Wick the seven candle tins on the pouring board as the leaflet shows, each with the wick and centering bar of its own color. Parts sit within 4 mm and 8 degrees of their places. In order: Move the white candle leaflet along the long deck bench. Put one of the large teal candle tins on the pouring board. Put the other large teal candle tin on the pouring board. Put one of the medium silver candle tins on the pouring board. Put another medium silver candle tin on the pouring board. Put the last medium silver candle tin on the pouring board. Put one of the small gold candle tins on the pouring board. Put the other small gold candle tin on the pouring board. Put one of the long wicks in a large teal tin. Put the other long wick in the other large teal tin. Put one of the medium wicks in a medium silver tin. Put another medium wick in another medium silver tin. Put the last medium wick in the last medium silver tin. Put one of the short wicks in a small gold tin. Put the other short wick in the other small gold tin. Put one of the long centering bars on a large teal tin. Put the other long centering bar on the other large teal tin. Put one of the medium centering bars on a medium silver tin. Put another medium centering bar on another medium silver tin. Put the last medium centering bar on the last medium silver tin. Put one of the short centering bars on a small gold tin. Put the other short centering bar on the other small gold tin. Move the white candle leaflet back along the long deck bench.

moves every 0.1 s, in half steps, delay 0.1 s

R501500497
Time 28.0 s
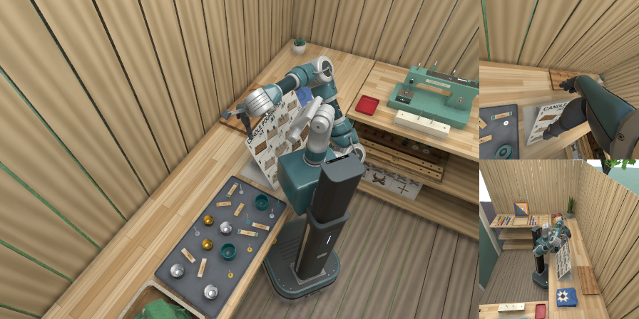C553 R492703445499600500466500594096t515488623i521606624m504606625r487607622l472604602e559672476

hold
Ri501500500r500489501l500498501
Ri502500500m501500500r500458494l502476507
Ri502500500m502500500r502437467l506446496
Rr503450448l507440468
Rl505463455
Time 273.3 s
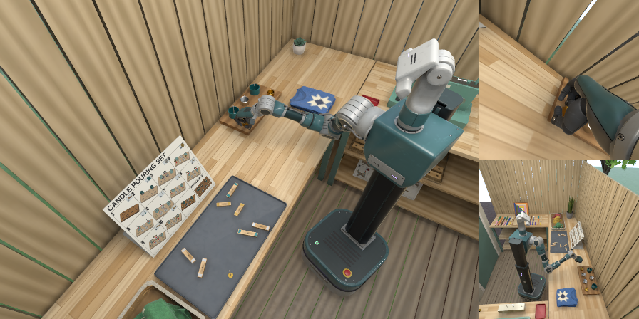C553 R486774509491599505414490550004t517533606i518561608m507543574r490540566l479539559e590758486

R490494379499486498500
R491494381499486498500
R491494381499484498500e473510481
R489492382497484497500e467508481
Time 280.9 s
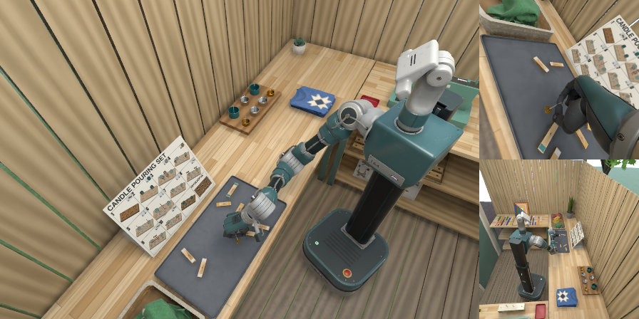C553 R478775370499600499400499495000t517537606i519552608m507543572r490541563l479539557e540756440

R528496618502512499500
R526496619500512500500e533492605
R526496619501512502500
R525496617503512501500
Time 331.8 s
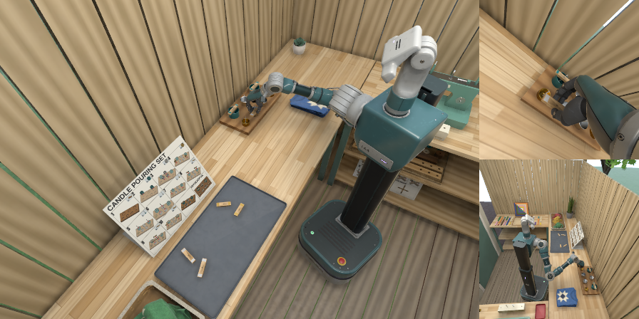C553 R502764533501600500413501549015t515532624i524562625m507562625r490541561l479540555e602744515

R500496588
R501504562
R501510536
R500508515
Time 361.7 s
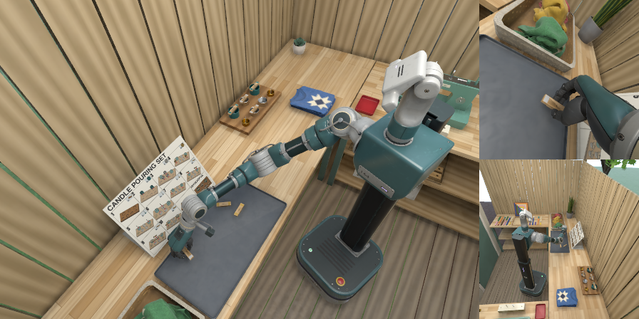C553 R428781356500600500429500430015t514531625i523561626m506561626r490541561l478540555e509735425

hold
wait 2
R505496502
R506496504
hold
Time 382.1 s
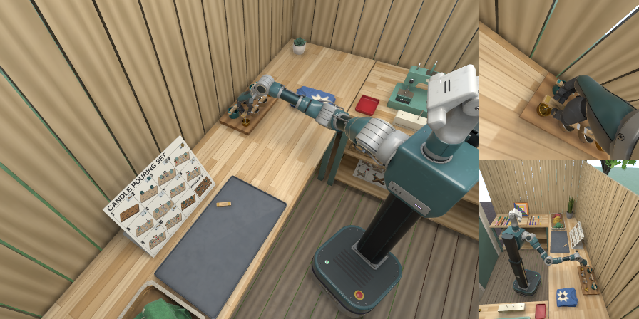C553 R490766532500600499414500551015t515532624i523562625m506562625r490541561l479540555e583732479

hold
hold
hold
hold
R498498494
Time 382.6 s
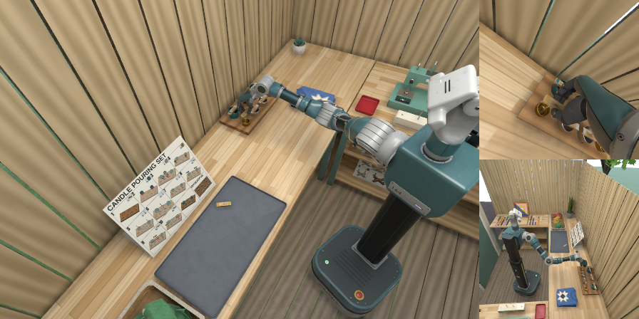C553 R490767532500600500414500551015t515532624i523562625m506562625r490541561l479540555e582732479

hold
Rt501504499m500499500
hold
hold
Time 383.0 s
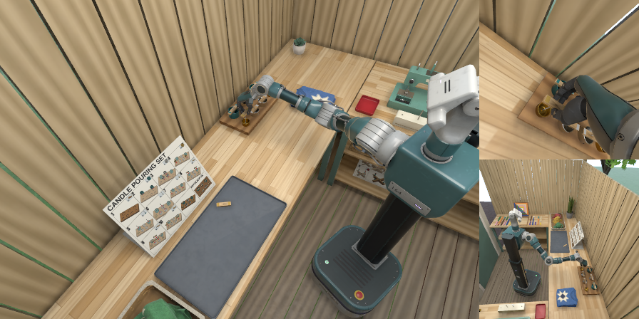C553 R489767532500600500414500551015t515533624i523562625m506563625r490541561l479540555e582732479

R499516498e494494502
R499530498501498497500e491498499
R499536498499498498500e490502497
R499530498498498501500
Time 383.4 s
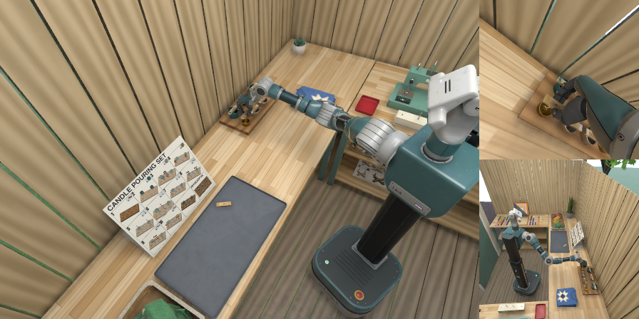C553 R489771532501600500414501551015t515533624i523563625m506563625r490541561l479540555e582732479

R501528497491500506500
R504528498486500508500
R504526498485500510500
R503522497487500510500
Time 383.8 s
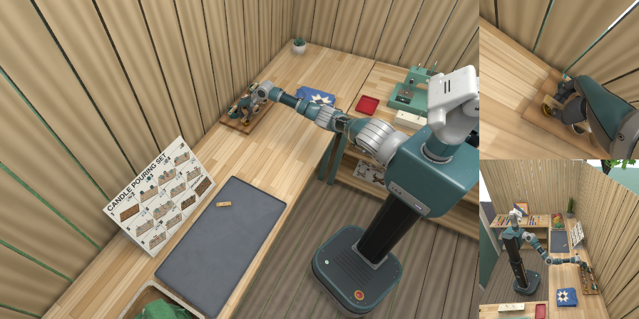C553 R489777532497600493414501550015t515533624i523563625m506563625r490541561l479540555e581734478

R501516497491500506500
R499510498
R501504502502500499500
R503502503506500498500
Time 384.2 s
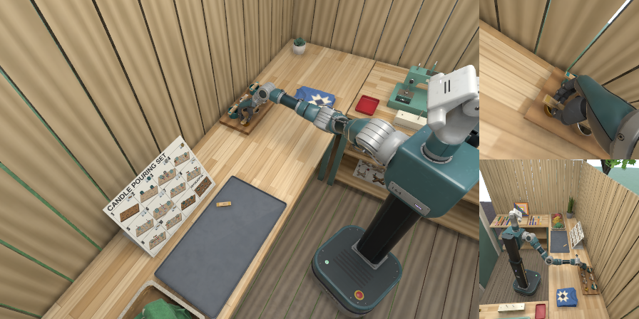C553 R489780532493599488413500550015t515533624i523563625m506562625r490541561l479540555e580735477

R503502497516500491500
R499502492523500486500
R499502492517500489500
hold
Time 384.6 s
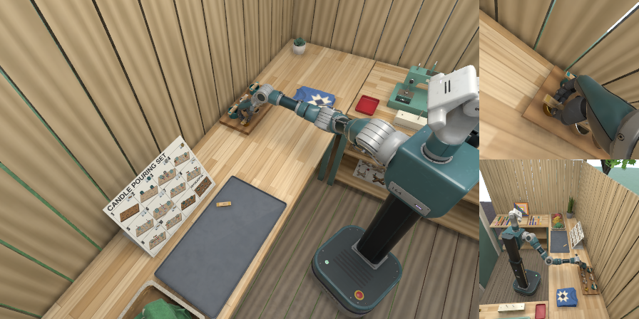C553 R489780532499600499413500550015t515533624i523563625m506562625r490541561l479540555e581735477

hold
R501498497
R500496496t499503499i500499500
Rt500501500
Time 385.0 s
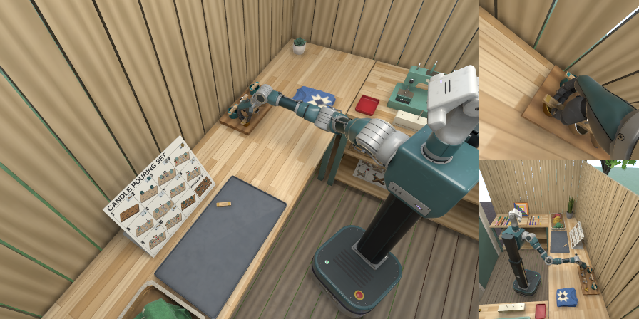C553 R489780532500600500414501550015t515533624i523563625m506562625r490541561l479540555e581735477

Rt500499500i500501500m500501500
R501496497t500499500m500502500
Rt500498500i500502500m500502500
hold
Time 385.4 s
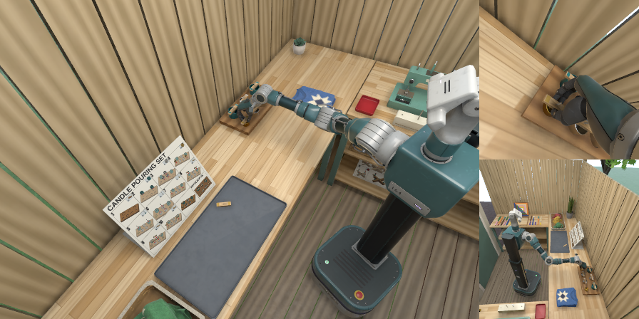C553 R489780532500600500414501550018t515531624i523564625m506564625r490541561l479540555e581735477

Rt500498500r500500501l500500501
R501492497i500499500r500500502l500500502
R501482497i500499500r500499503
R500464496r500499503l500500502
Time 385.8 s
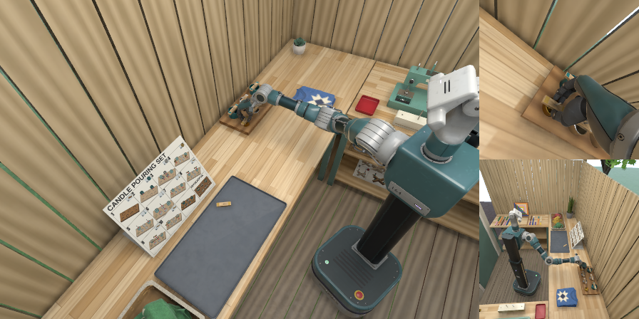C553 R489779532500600500414501550020t515529624i523564625m506565625r490541562l479540557e581735477

R502452488t500497500i500503500m500502500
R499448460500498500500t500496500i500504500m500504500r500500502l500500501
R497456430500492500500
R496472405500480500500l500499501
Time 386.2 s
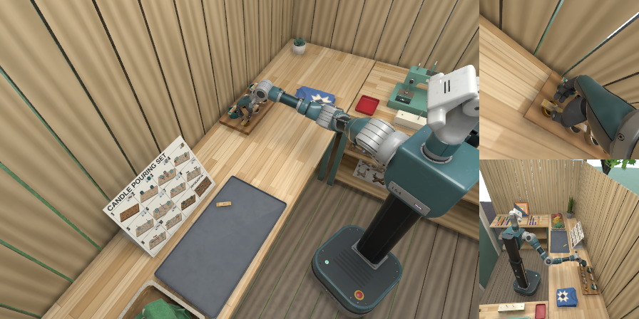C553 R488770527500600500413500549026t515526624i523567625m506567625r490540565l478540558e583734479

R494488396500470500500
R495498403500464500500
R495502413500460500500l501500501
R496502422497458499500
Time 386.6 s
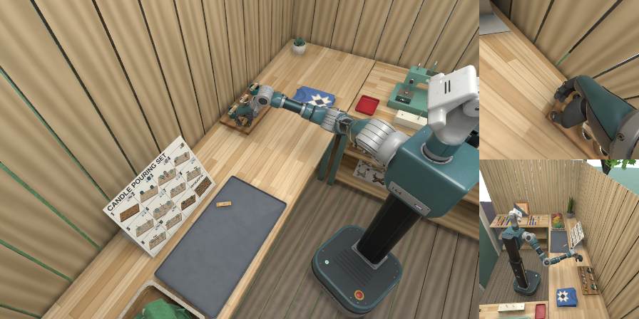C553 R487768508500600501405500531028t515526624i523568625m506569625r490540566l478539559e588737477

R496502422497458499500
R496500422498460501500
R496502422498460501500
R497500424498460501500
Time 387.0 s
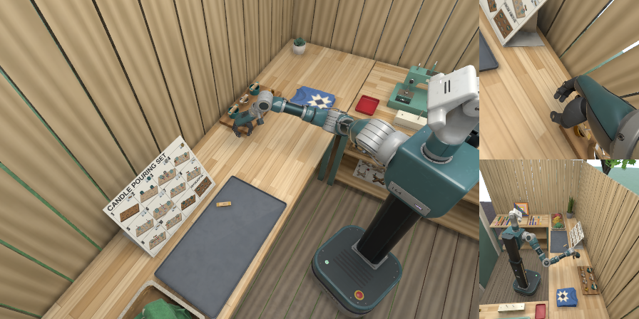C553 R487768493500600501400500502028t515526624i523568625m506569625r490540566l479539560e590738476

R497500424498458501500
R496500422498460501500e488492503
R496500422500460500500
R497500424500460500500
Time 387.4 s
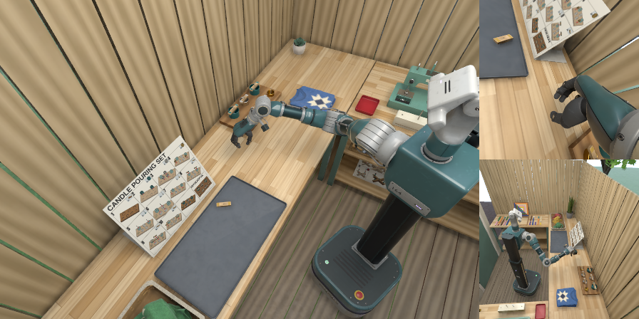C553 R486769477500600500403500474028t515526624i523568625m506569625r490540566l479539560e589738476

R495500424498460501500
R496500422498460501500
R496500422498460501500
R497500424498458501500
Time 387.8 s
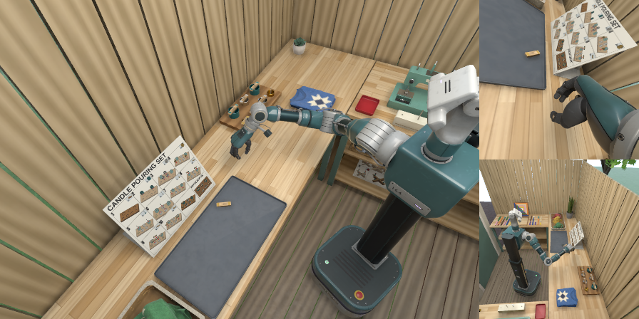C553 R485769462500600501415500448028t515526624i523568625m506569625r490540566l479539560e585737476

R497500424498460501500
R497500424500460500500
R497500424500460500500
R497500424498460501500
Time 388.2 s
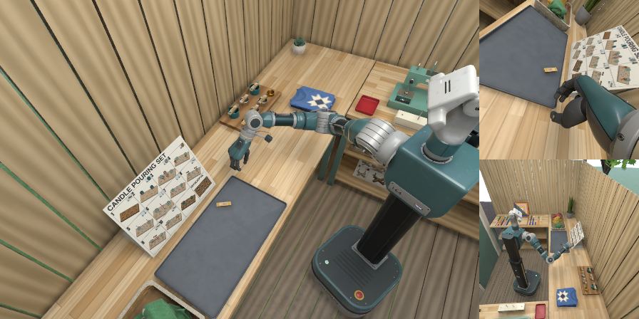C553 R484770447500600501433501426028t515526624i523568625m506569625r490540566l479539560e579736476

R499500423498460501500
R499500423498460501500
R497500424500460500500
R497500424498460501500
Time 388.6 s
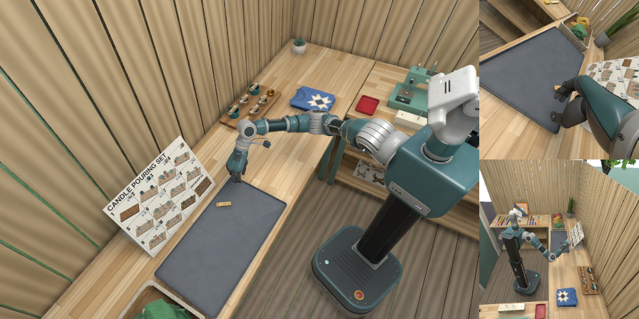C553 R483770431500600500456500410028t515526624i523568625m506569625r490540566l479539560e571734474

R497498424498460501500
R499500423498460501500
R499500418498460501500
R497500408498460501500
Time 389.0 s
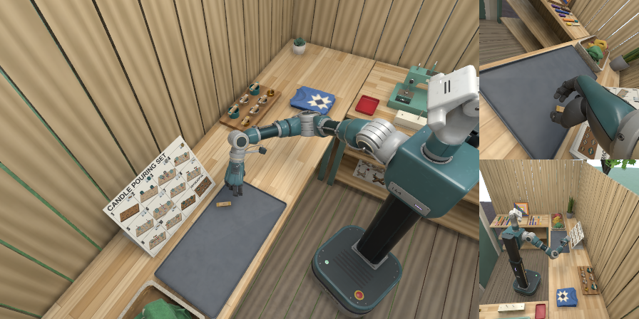C553 R482770416500600500483500401028t515526624i523568625m506569625r490540566l479539560e560732470

R497500398500464500500
R496498396500476500500
R499500403498486501500
R500500426
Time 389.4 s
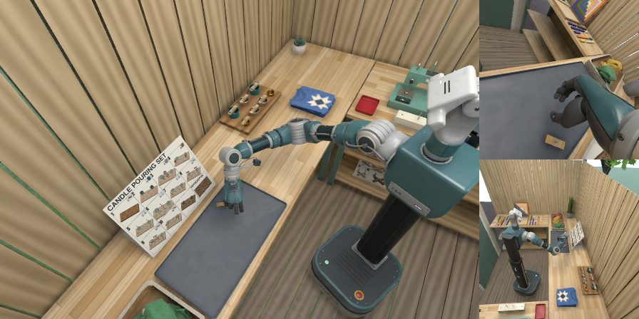C553 R481771396501600501505501400028t515526624i523568625m506569625r490540566l479539560e548731460

R502500452
R501498476
hold
hold
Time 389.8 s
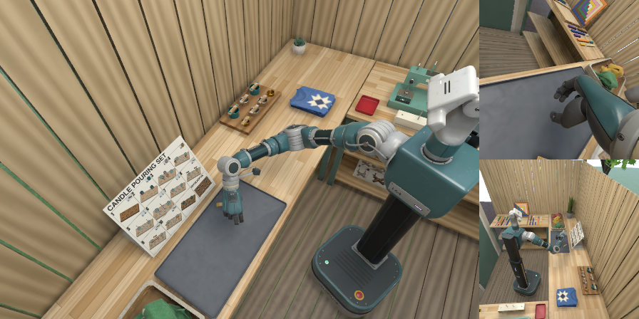C553 R481771387500600500506500400028t515526624i523568625m506569625r490540566l479539560e544734454

hold
hold
hold
R505498502
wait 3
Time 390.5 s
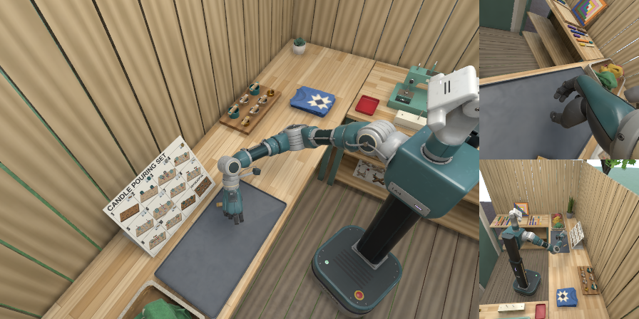C553 R481771388500600500506500400028t515526624i523568625m506569625r490540566l479539560e545734454

B500499500
B500494500
B500485501
B500474501
B499465502
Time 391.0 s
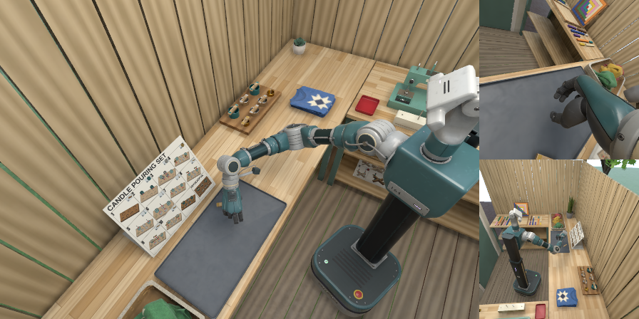C553 R480771389500600500506500400028t515526624i523568625m506569625r490540566l479539560e543734456

B499459502
B499456502
B499457502
B499462502
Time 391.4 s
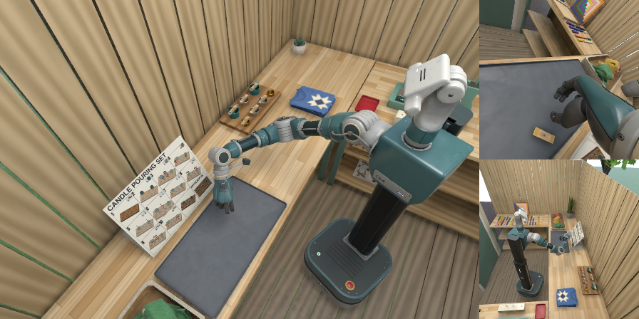C553 R470771401500600499506499400028t515526624i523568625m506569625r490540566l479539560e533734468

B500469502
B500478501
B500489500
hold
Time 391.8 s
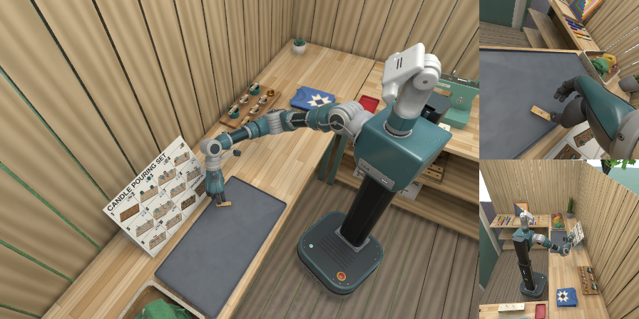C553 R462771411500600499507499400028t515526624i523568625m506569625r490540566l479539560e525734478

hold
hold
hold
hold
